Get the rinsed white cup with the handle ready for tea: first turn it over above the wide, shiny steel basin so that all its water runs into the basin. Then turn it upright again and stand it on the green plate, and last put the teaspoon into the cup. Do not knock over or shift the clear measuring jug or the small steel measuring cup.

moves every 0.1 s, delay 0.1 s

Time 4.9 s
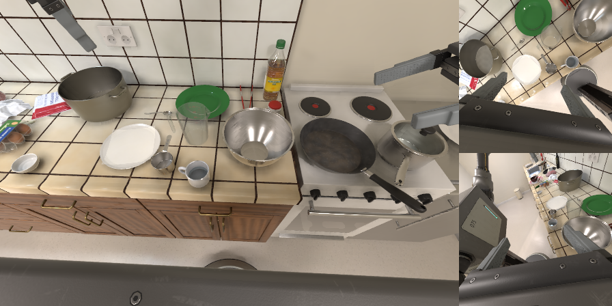C554 R560543308411545505512513598110e655557268 L426539352505595530563520425110e385486284

hold
R500502500 L500502500
R500506500e500506500 L500506500e500506500
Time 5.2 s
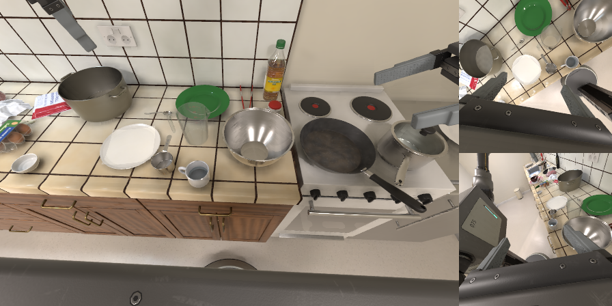C554 R560544308411545505512513598110e655557268 L426539352505595530563520425110e384486284

R500512500e500513500 L500512500e500513500
R500518500e500519501 L500518500e500519499
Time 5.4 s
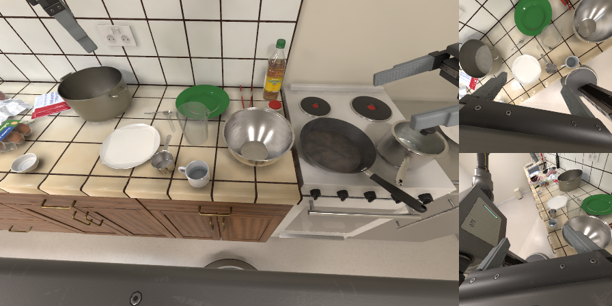C554 R560544308411545505512513598110e655557268 L426539352505595530563520425110e384486285

R500523500e500522499 L500523500e499522500
R500528500e501525496 L500529500e497525501
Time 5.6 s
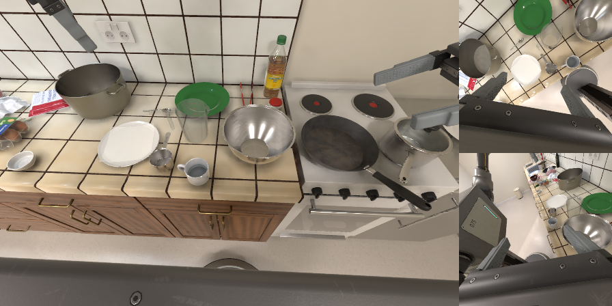C554 R560544308411545505512513598110e655557268 L426539352505595530563520425110e384486284

R500526500e501524497 L500527500e498525501
R500524500e500523499 L499523500e499524500
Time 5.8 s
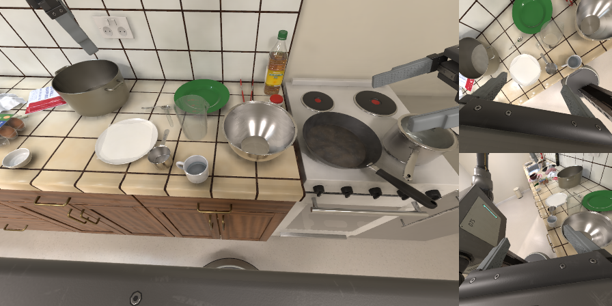C554 R560545308411545505512513598110e655557267 L426541352505595530563520425110e384487285

R500521500e500522501 L500520500e500522500
R500521499e500522501 L500520499e500521500
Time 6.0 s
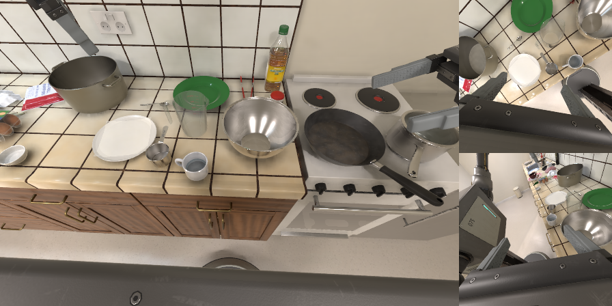C554 R560545308411545505512513598110e655557267 L426541352505595530563520425110e384487285

R500521499e500521500 L500522499e500521500
R500521500e500521500 L500521500e500521499
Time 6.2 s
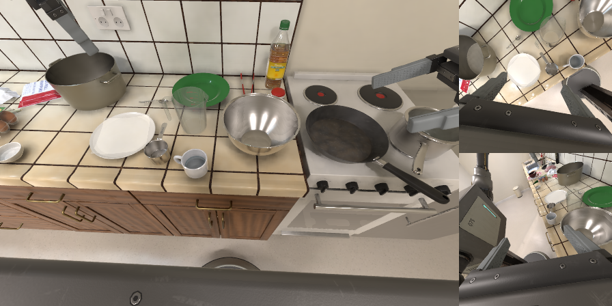C554 R560545308411545505512513598110e655558267 L426541352505595530563520425110e384487285

R500522500e500521500 L500522500e500522500
R500522500e500522500 L500522500e500522500
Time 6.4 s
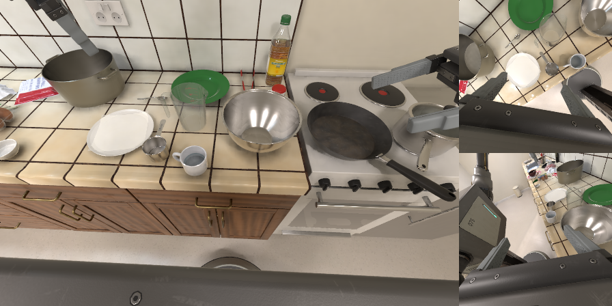C554 R560545308411545505512513598110e655557267 L426541352505595530563520425110e384487285

R500522500e500522500 L500522500e500522500
R500521500e500522500 L500521500e500522500
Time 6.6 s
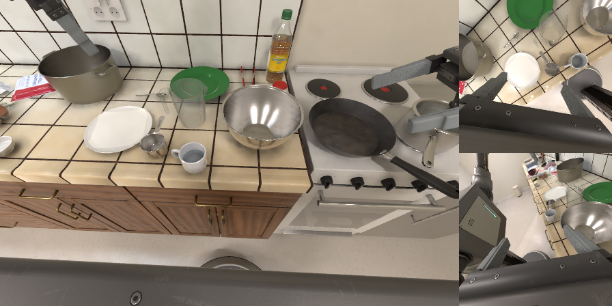C554 R560545308411545505512513598110e655557267 L426541352505595530563520425110e384487285

R500520500e500521501 L500520500e501521500
R500520500e500521501 L500520500e500521500
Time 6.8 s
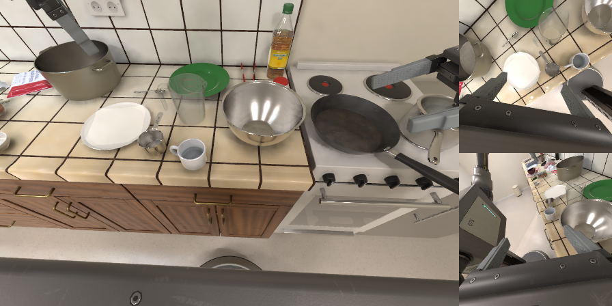C554 R560545308411545505512513598110e655557267 L426541352505595530563520425110e384487285

R499521500e500521500 L500521500e500521500
R499521500e500521500 L500521500e500521500
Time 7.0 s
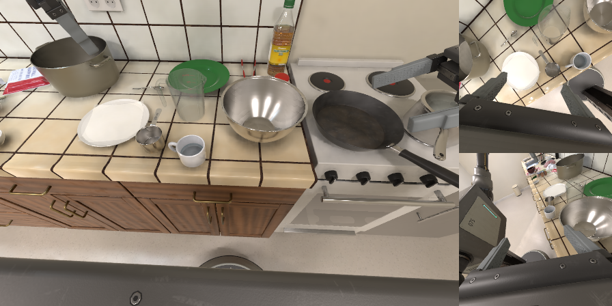C554 R560545308411544505512513598110e655557267 L426541352505595530563520425110e384487285

R500519499e500521501 L500519500e501520499
R500515499e499519504 L500515499e503518498
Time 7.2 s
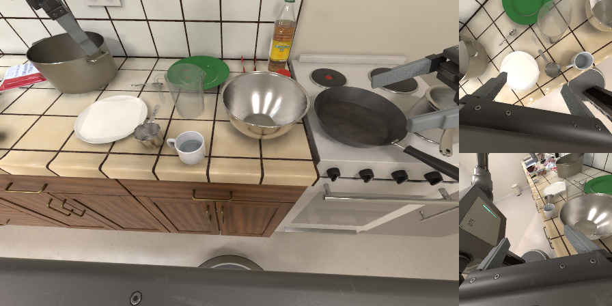C554 R560545308411545505512513598110e655557267 L426540352505595530563520425110e384487285

R500509500e499513503 L500509499e502512498
hold
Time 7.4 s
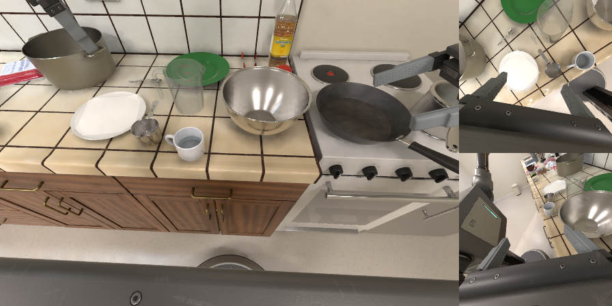C554 R560543308411545505512513598110e655556268 L426539352505595530563520425110e385486284

hold
L499501500
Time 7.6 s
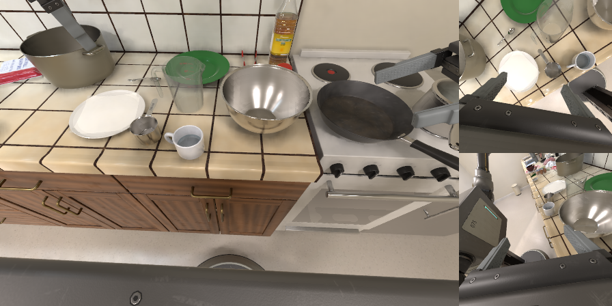C554 R560543308411544505512513598110e655556268 L426539352505595530563520425110e385486284

hold
R500501500
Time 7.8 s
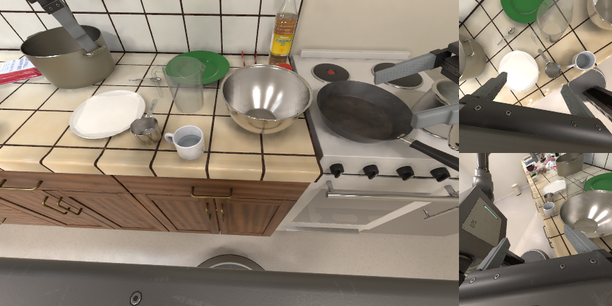C554 R560543308411545505512513598110e655557268 L426539352505595530563520425110e385486284

L501501500500500499500
L507506501502504494500e489506495
L514512502504509489500e477515492
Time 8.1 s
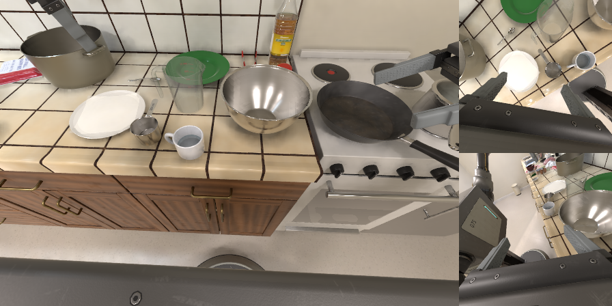C554 R560544308411545505512513598110e655557268 L426539352506595530563520425110e383487284

L519516500505512485500e469524494
L521517499505512483500
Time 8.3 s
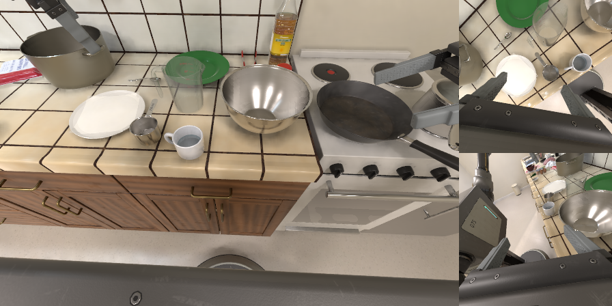C554 R560543308411544505512513598110e655556268 L429542352516593532559517421110e377490282

L524520496503513484500
L527524494501515485500
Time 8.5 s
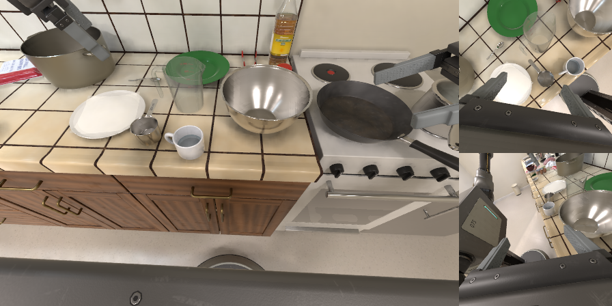C554 R560544308411545505512513598110e655557268 L434545352529590533554513417110e372497283

L530526490499517486500
L530528486498517487500
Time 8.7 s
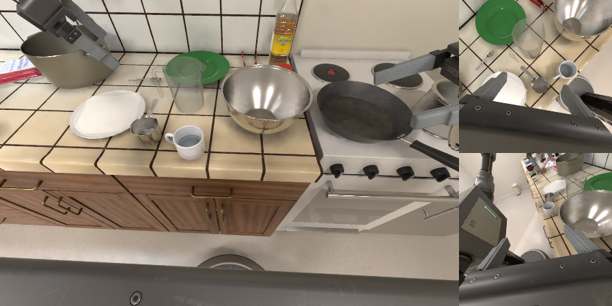C554 R560544308411545505512513598110e655557268 L439550351541586530546509412110e368503284

L529531481497518487500
L529535478497518487500
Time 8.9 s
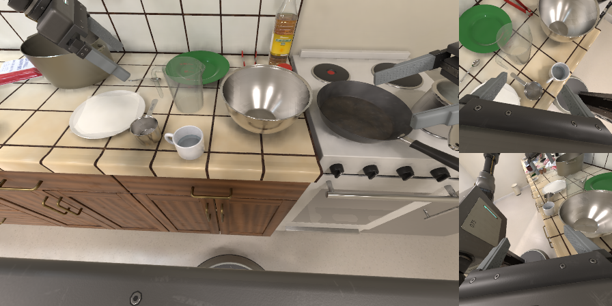C554 R560544308411545505512513598110e655557268 L445556348551583523536504407110e366509286

L529539476498516487500
L530543474499514487500
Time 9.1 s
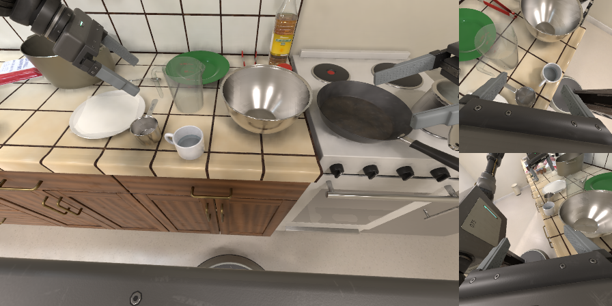C554 R560544308411545505512513598110e655557268 L451563344560578515524500403110e363516288

L529545476501510487500
L527545479503506488500
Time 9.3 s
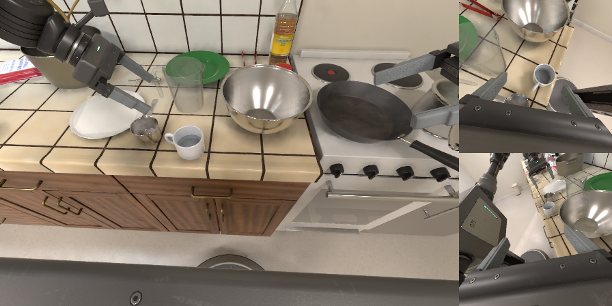C554 R560544308411545505512513598110e655557268 L457572338568573509516498401110e361523289

L523542484503502490500
L519536488502500492500
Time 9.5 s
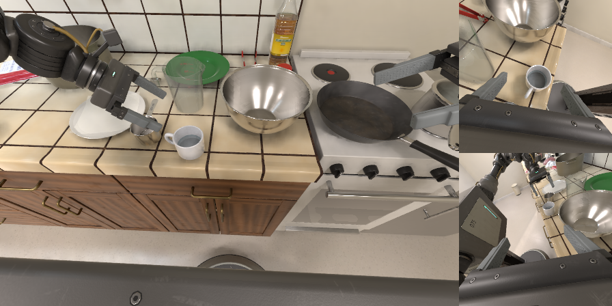C554 R560544308411545505512513598110e655557268 L462581335573568508512499401110e360530290

L512523494502499495500
L505510497501499498500
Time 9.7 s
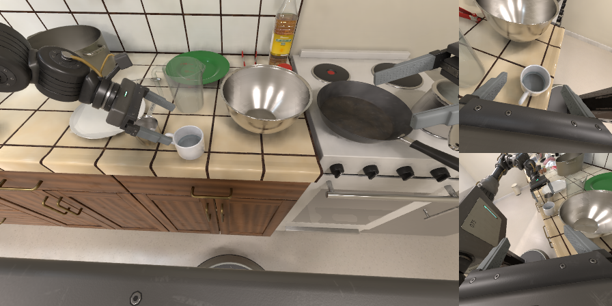C554 R560544308411545505512513598110e655557268 L466588333576564509513499401110e360535292

hold
hold
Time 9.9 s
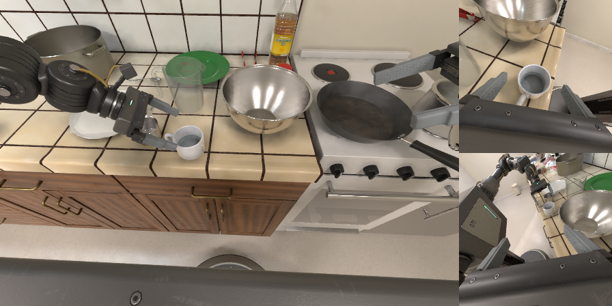C554 R560544308411545505512513598110e655557268 L466589333577563510513500401110e360535291

hold
L506509501500497500500e504500505
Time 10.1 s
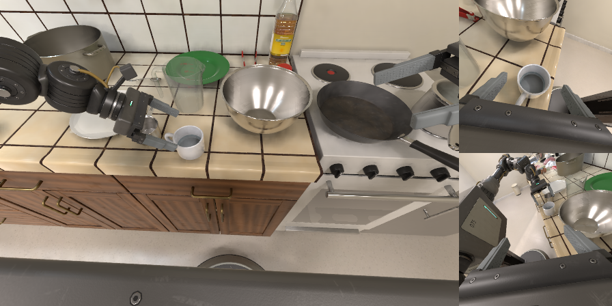C554 R560544308411545505512513598110e655557268 L466589333577563510513500401110e360535292

L512518502500495500500
L515523502500494500500
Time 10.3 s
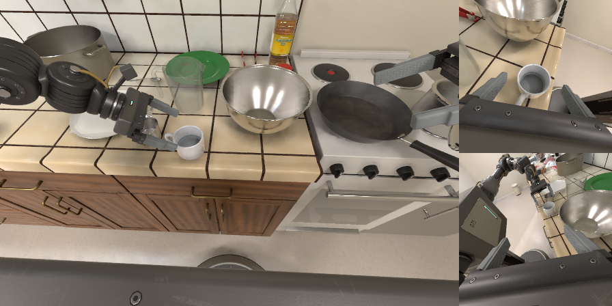C554 R560543308411545505512513598110e655557268 L468591333577563512516500401110e361535294

L514522502500495500500
L512519502
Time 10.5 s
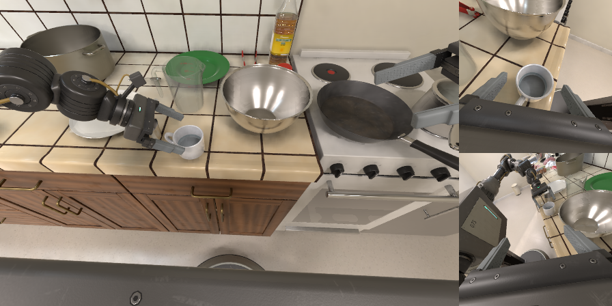C554 R560543308411545505512513598110e655556268 L470595333576563515520500402110e363537296

L509516501
L505509501
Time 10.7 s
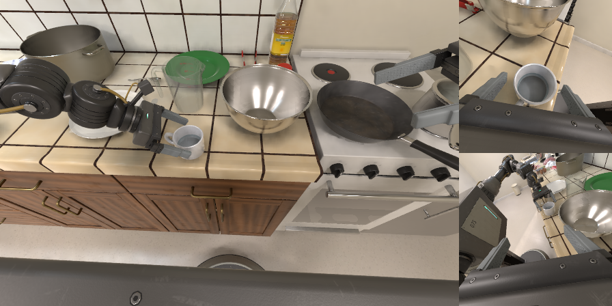C554 R560543308411545505512513598110e655556268 L473599334576563516521500402110e365539299

hold
hold
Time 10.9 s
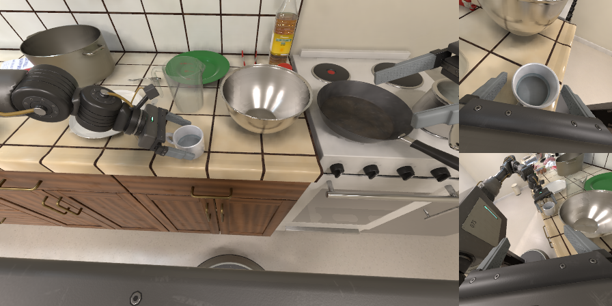C554 R560543308411545505512513598110e655556268 L474601334576563516521500402110e365540299

hold
L500500500500499500460
L500500500500499500460
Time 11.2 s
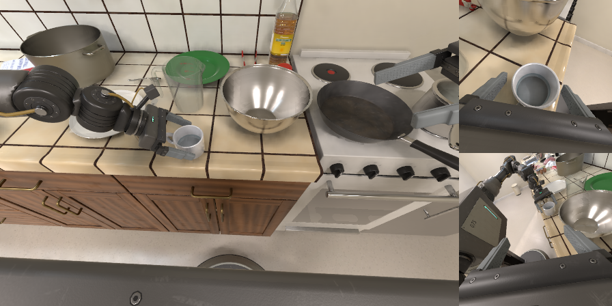C554 R560543308411545505512513598110e655556268 L474601334576563516521500402110e365540299

L500500500500500500460
L500500500500500500460
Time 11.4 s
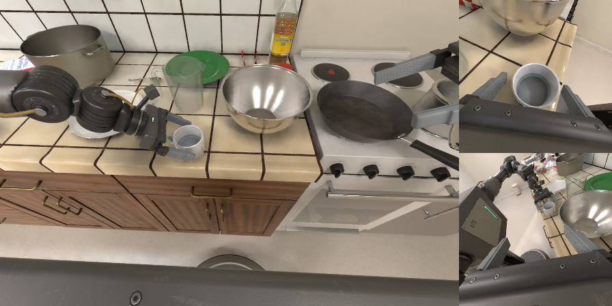C554 R560543308411545505512513598110e655557268 L474601334576563517522500402099e365540299

L500500500500500500460
L500500500500500500490
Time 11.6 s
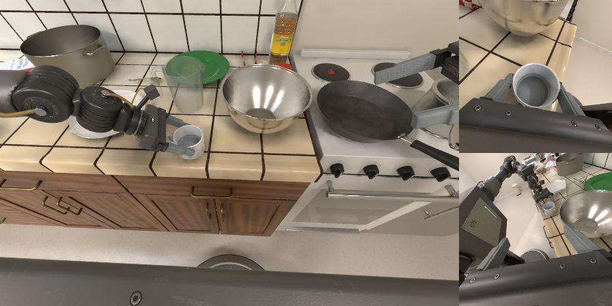C554 R560543308411545505512513598110e655556268 L474601334576563517522500402082e365540299

L501495500500500500490
L501486500500500500490
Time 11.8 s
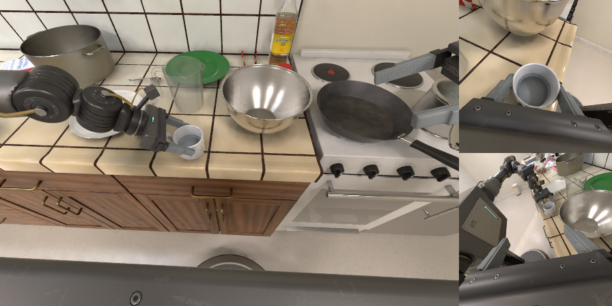C554 R560543308411545505512513598110e655557268 L474601334576563517522500402082e365540299

L503475501
L505467501501499499500e501479497
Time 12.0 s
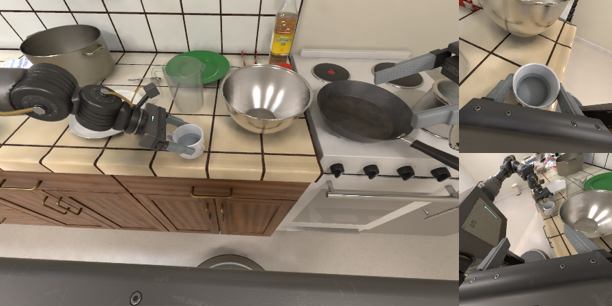C554 R560543308411545505512513598110e655556268 L474597334576563517522500402082e365537299

L508462502
L511459504500498500500
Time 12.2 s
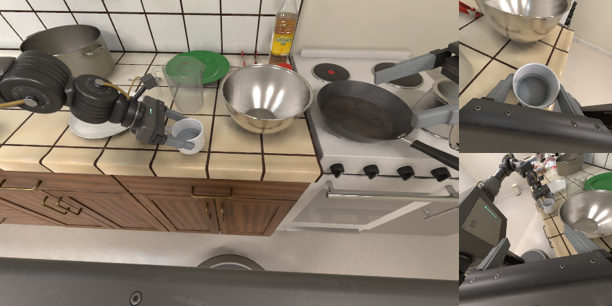C554 R560543308411545505512513598110e655557268 L475591334576563518523500403082e366533299

L515459507500497500500
L518461509500496500500
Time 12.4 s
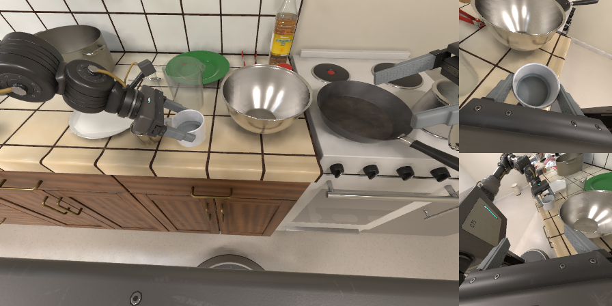C554 R560543308411545505512513598110e655557268 L477583335575563518524500403082e368527300

L519465509500497500500
L518471508500497500500e517477507
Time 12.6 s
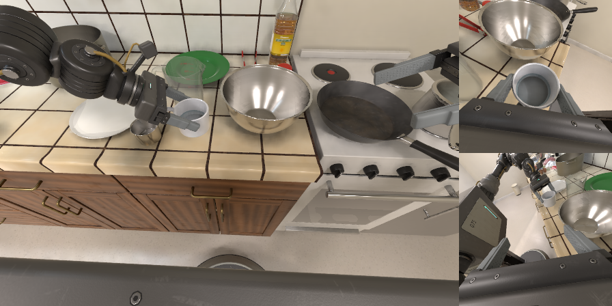C554 R560544308411545505512513598110e655557268 L481575337575563520526500404082e372523301

L513480506501497499500e513483504
L507489503
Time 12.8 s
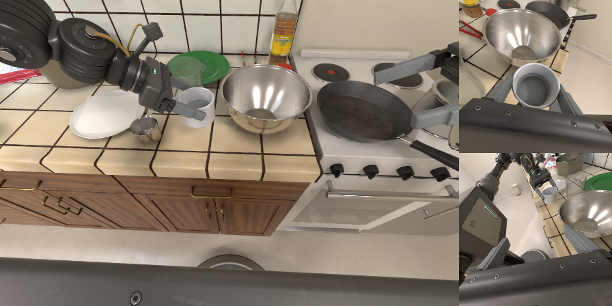C554 R560544308411545505512513598110e655557268 L485570339574563522528500404082e374519302

hold
hold
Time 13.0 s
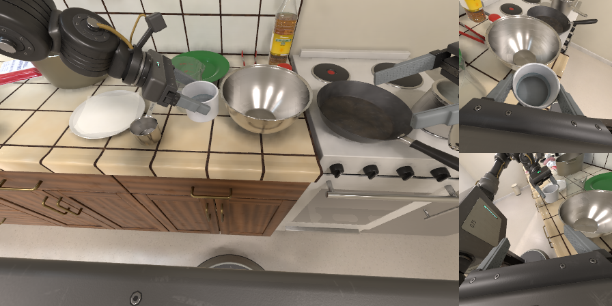C554 R560544308411545505512513598110e655557268 L486569339574563523529500404082e375518302

hold
L508491504499499500500
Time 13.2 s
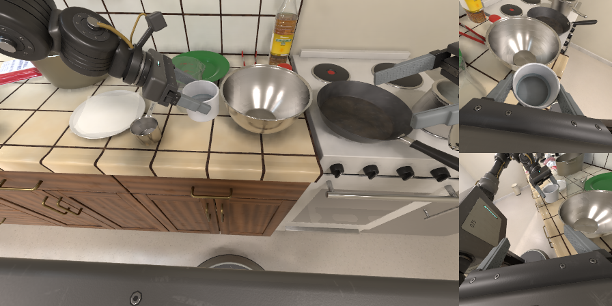C554 R560544308411545505512513598110e655557268 L486569340575563523529500404082e375518302

L518482509499497500500
L529478515500494500500
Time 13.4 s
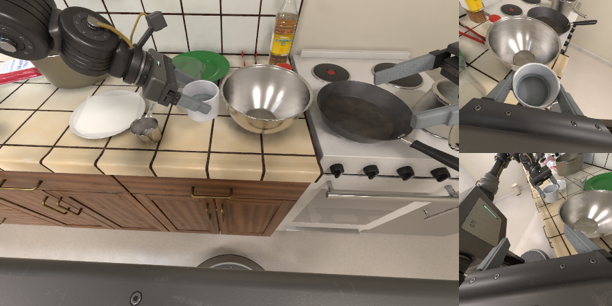C554 R560543308411545505512513598110e655557268 L488567341574563523530500405082e378516304

L536481519500493501500
L541485521501493501500
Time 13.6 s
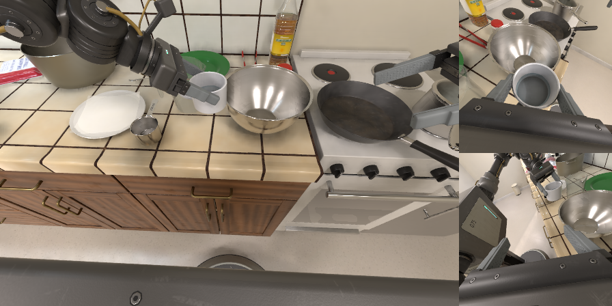C554 R560544308411545505512513598110e655557268 L494563344573563526534499406082e385512308

L541489522502492500500
L539495520498491500500e546486516
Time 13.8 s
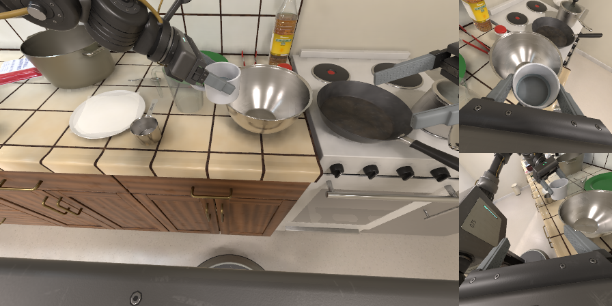C554 R560544308411545505512513598110e655557268 L502560348571564530539500408082e394509312

L536497517493491500500e545488514
L529499511488491500500e537492511
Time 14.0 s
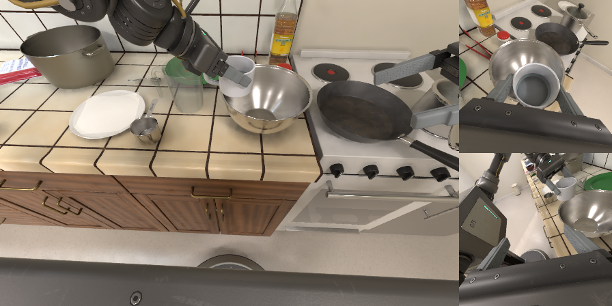C554 R560543308411545505512513598110e655556268 L510559353569564533544498410082e404506315

L520501505484491500500e527496508
L513502501482492499500e520500506
